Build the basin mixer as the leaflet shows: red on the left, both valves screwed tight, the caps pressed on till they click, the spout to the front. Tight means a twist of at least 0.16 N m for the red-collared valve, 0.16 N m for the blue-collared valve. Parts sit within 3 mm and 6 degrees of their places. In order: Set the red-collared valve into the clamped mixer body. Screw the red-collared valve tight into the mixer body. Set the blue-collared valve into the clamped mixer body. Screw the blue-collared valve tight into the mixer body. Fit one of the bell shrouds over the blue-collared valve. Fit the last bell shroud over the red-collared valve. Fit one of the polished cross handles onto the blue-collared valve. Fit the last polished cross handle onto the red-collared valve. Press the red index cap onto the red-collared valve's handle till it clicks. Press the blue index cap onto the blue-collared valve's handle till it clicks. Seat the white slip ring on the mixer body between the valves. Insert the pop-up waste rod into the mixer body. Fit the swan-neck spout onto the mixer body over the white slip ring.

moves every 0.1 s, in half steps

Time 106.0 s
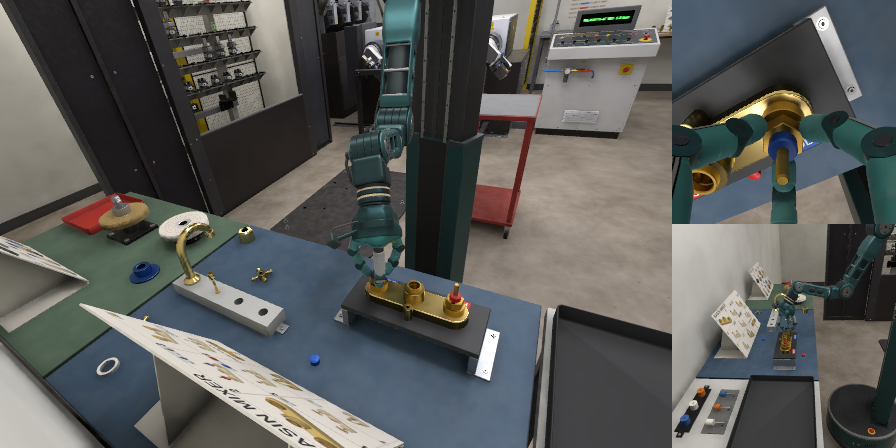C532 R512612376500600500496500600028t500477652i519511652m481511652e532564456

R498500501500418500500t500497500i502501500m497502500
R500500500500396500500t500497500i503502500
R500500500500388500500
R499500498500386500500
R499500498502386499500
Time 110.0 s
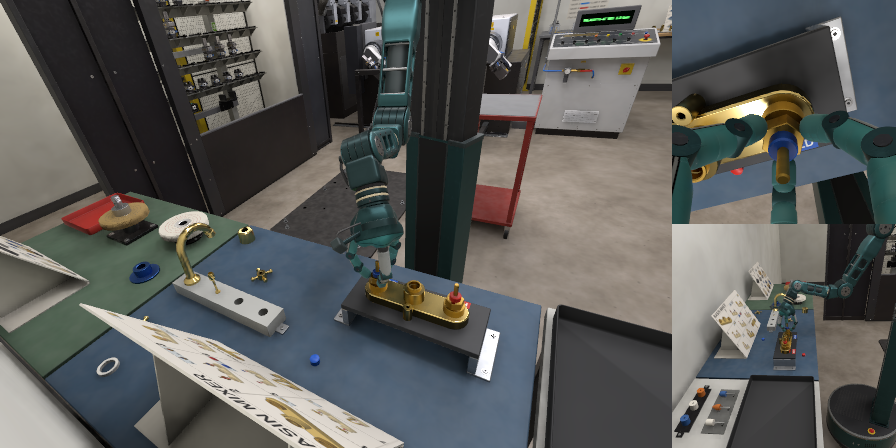C532 R512612376500600500471500596029t500476652i519511652m481511652e530563455

R498502501502390499500t500497500i503501500m497501500
R499500498500386500500i502501499
R499500498500386500500t500499499
R499498498500388500500i501501500
R500498500500386500500t500499500m499501500
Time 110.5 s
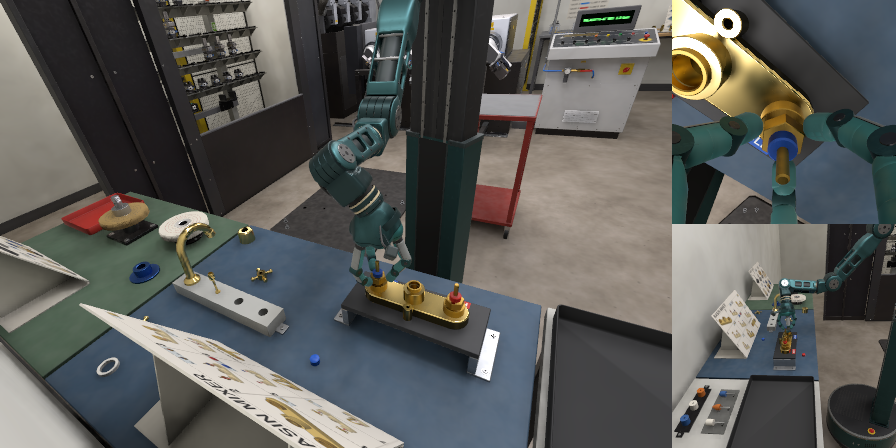C532 R511612376499600500403499524034t500474651i522512652m478513652e522553443

R502500499500388500500t500499501i502501501
R500500497502390499500
R499498498502396499500m499501501
R501496502502430499500
hold
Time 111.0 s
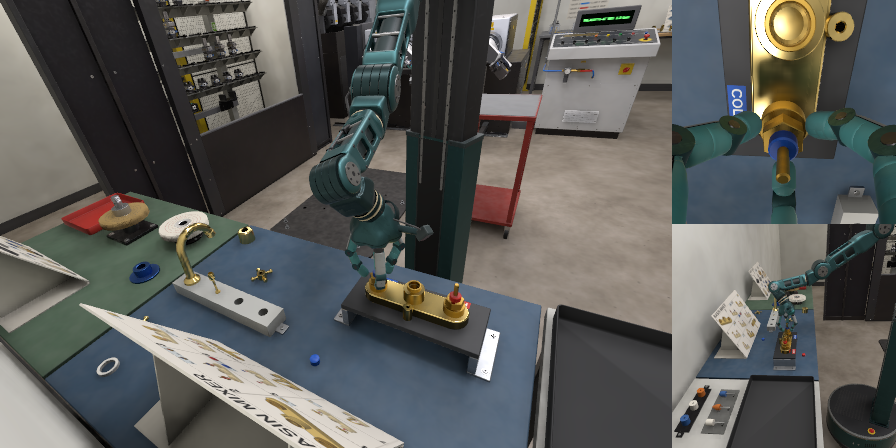C532 R511612376500600500416500445037t500473652i523513652m476514653e518534426

R501500502500496500500
R500500500
hold
Rt500502500i498499500m503498499
R500502497500504500500t500508500i494496500m508496499
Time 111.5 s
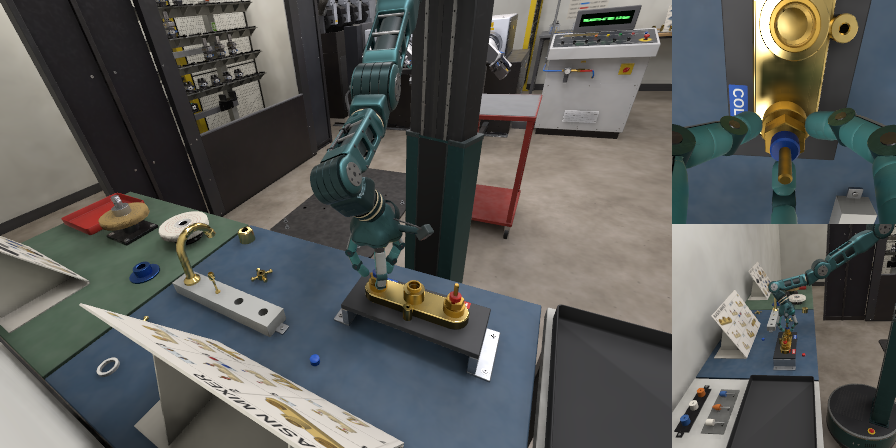C532 R511612376500600500416500445035t500474652i522513652m478513653e519534425

R502502499500510500500t500507500i495497500m505497499
R500500500500516500500t500504499i495497498m505497498
R498500501500524500500t500506497i491495496m509495496
R498502501500556500500t500508496i489494495m512493495
R500500500500590500500t500506497i492496496m509495496
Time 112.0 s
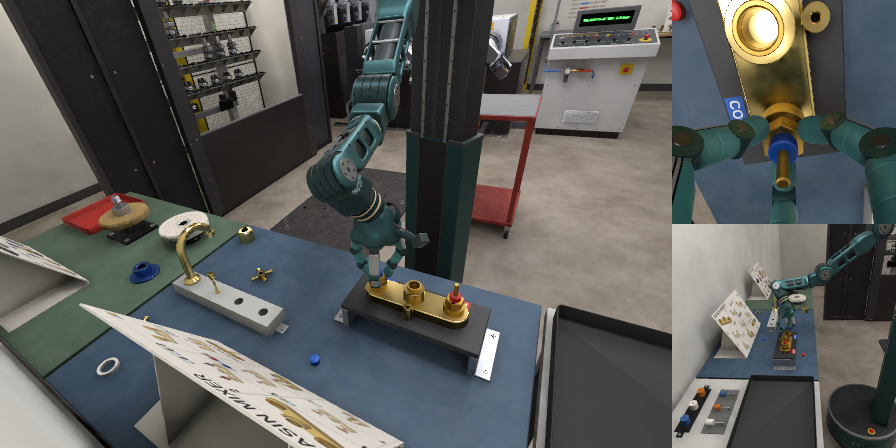C532 R511613376500600500403500475024t500479652i517510652m482510652e519540430

R500500500500608500500t500506497m509495496
R500500500500614500500t500507497i491495496m510494495
R500500500497614500500t500509496i490494495m512493494
R500500500497614500500i489494495
R500498500500614500500
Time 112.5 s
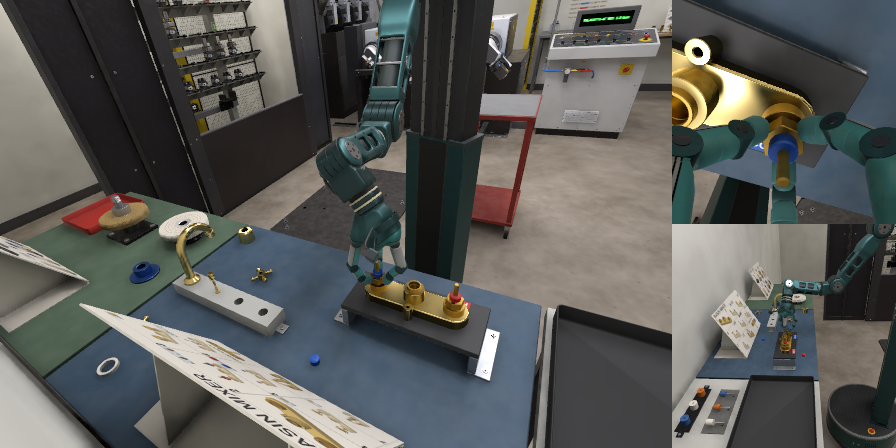C532 R511613376500600500429500571024t500479651i517510651m483510652e524557447

R500498500500614500500
R501498502498612501500
R501498502498608501500
R502498499497570500500
R502498499497528500500
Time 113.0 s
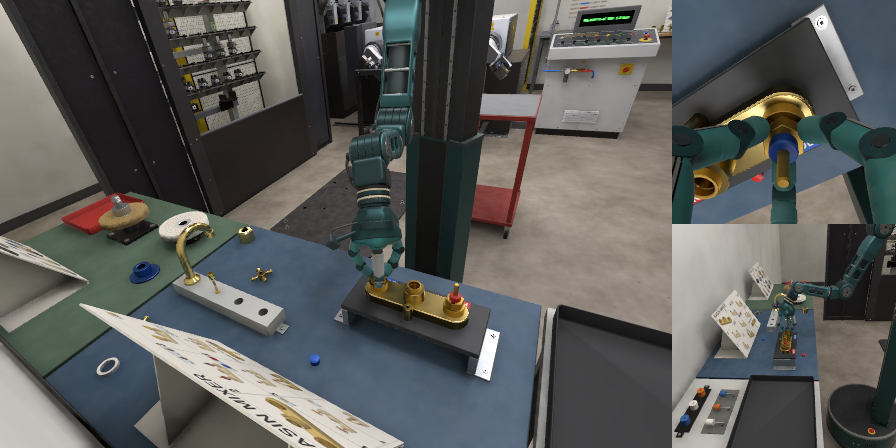C532 R511613376500600500505500600024t500479651i517510652m483510652e532564456

hold
Rt500507497i491495496m510493495
Rt500504498i495497497m506496497
R500498500500496500500t500502499i498499499m502498499
R500498500500490500500t500499500i500500499m499500500
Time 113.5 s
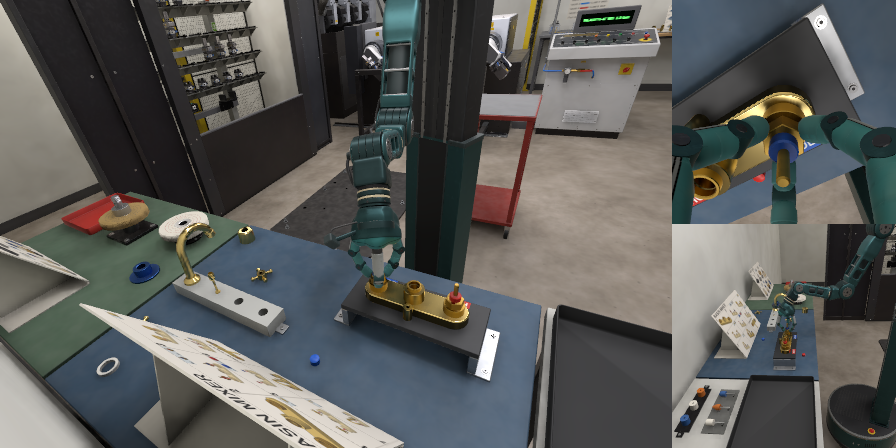C532 R511613376500600499503501600025t500479652i518510652m482510652e532564456

R500498500500484500500t500499500i501500500
R500500500500478500500t500498500i501501500m499501500
R498500501501446502500t500498500i501501500m498501500
R498500501503410500500t500497500i502501500m497501500
R500502500502390499500t500498500
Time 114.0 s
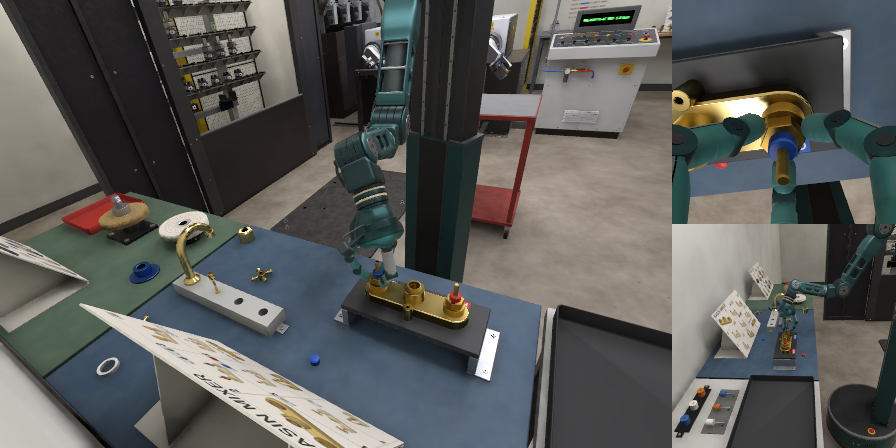C532 R511612376499600500454499589032t500475652i521512652m479512652e529562454

R499502498499386498500
R499500498499386498500
R500498500500386500500i501501500
R500498500500386500500t500499500i502501500m499501500
R500500500500388500500
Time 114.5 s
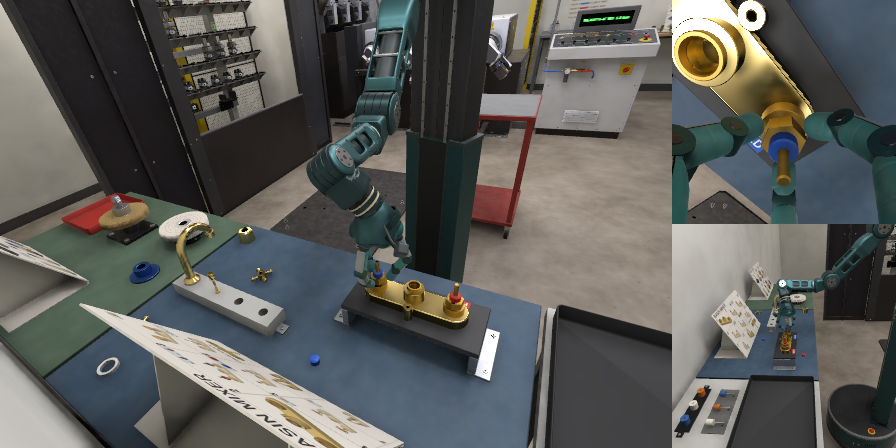C532 R511613376500600499400500504034t500474652i522513652m478513652e521550440

R500500497502392499500t500498501i502501501
R500500497503400500500
R502498499500426500500m499501500
R503498503500466500500
hold
